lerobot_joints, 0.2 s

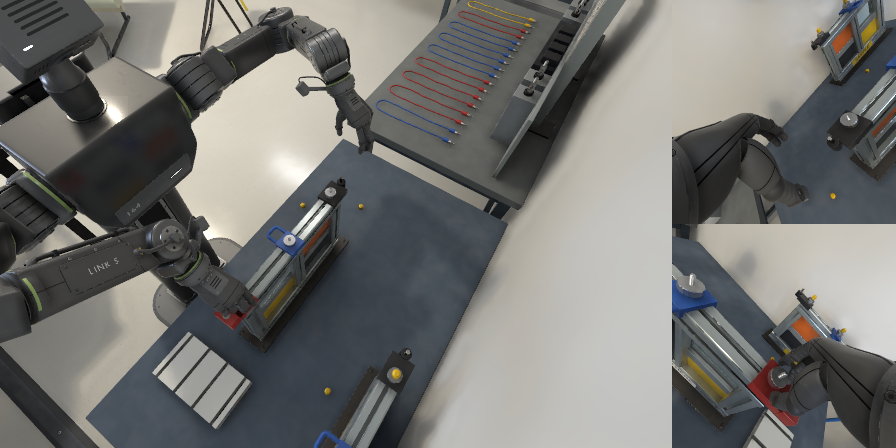R joints 132 30 -130 139 62 -59 110, 399 -81 270, -2 0 -100, 99 11 -2, 28, tips 11 24 104, 21 75 108, 1 54 104, -8 34 55, -18 33 50. L joints 137 100 -116 131 84 -76 24, 394 353 344, 0 0 -100, -98 18 0, 62, tips 13 -2 104, 20 -76 105, 5 -77 105, -8 -33 56, -18 -33 50. Torso joints 722. Base. Camera 684 -175 965, -27 44 -86, 83 55 2
{"right_j1.pos": 131.8, "right_j2.pos": 29.9, "right_j3.pos": -130.0, "right_j4.pos": 139.5, "right_j5.pos": 61.9, "right_j6.pos": -59.2, "right_j7.pos": 109.7, "right_grip.pos": 35, "right_thumb_x.pos": 11.1, "right_thumb_y.pos": 24.1, "right_thumb_z.pos": 103.7, "right_index_x.pos": 20.9, "right_index_y.pos": 75.5, "right_index_z.pos": 107.9, "right_middle_x.pos": 1.3, "right_middle_y.pos": 54.5, "right_middle_z.pos": 103.6, "right_ring_x.pos": -8.2, "right_ring_y.pos": 33.8, "right_ring_z.pos": 55.3, "right_little_x.pos": -17.9, "right_little_y.pos": 33.1, "right_little_z.pos": 50.1, "left_j1.pos": 137.1, "left_j2.pos": 99.6, "left_j3.pos": -115.9, "left_j4.pos": 131.3, "left_j5.pos": 83.6, "left_j6.pos": -76.1, "left_j7.pos": 24.0, "left_grip.pos": 77, "left_thumb_x.pos": 12.6, "left_thumb_y.pos": -2.0, "left_thumb_z.pos": 104.0, "left_index_x.pos": 20.2, "left_index_y.pos": -76.5, "left_index_z.pos": 105.1, "left_middle_x.pos": 5.2, "left_middle_y.pos": -76.6, "left_middle_z.pos": 105.0, "left_ring_x.pos": -8.2, "left_ring_y.pos": -33.5, "left_ring_z.pos": 55.8, "left_little_x.pos": -17.7, "left_little_y.pos": -32.8, "left_little_z.pos": 50.0, "t1.pos": 722.0, "forward.pos": 0.0, "left.pos": 0.0, "turn_left.pos": 0.0}

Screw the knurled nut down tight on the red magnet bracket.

{"right_j1.pos": 127.1, "right_j2.pos": 43.4, "right_j3.pos": -128.6, "right_j4.pos": 137.7, "right_j5.pos": 62.7, "right_j6.pos": -43.3, "right_j7.pos": 69.3, "right_grip.pos": 78, "right_thumb_x.pos": 13.2, "right_thumb_y.pos": 8.3, "right_thumb_z.pos": 104.2, "right_index_x.pos": 20.0, "right_index_y.pos": 89.2, "right_index_z.pos": 104.3, "right_middle_x.pos": 6.3, "right_middle_y.pos": 76.8, "right_middle_z.pos": 103.7, "right_ring_x.pos": -8.3, "right_ring_y.pos": 33.8, "right_ring_z.pos": 55.3, "right_little_x.pos": -17.7, "right_little_y.pos": 33.2, "right_little_z.pos": 50.1, "left_j1.pos": 137.1, "left_j2.pos": 99.8, "left_j3.pos": -115.7, "left_j4.pos": 131.5, "left_j5.pos": 83.6, "left_j6.pos": -76.4, "left_j7.pos": 24.0, "left_grip.pos": 77, "left_thumb_x.pos": 12.5, "left_thumb_y.pos": -2.2, "left_thumb_z.pos": 104.0, "left_index_x.pos": 20.2, "left_index_y.pos": -76.5, "left_index_z.pos": 105.1, "left_middle_x.pos": 5.2, "left_middle_y.pos": -76.7, "left_middle_z.pos": 105.0, "left_ring_x.pos": -8.3, "left_ring_y.pos": -33.4, "left_ring_z.pos": 55.8, "left_little_x.pos": -17.5, "left_little_y.pos": -32.8, "left_little_z.pos": 49.9, "t1.pos": 722.2, "forward.pos": 0.2, "left.pos": 0.0, "turn_left.pos": 0.1}
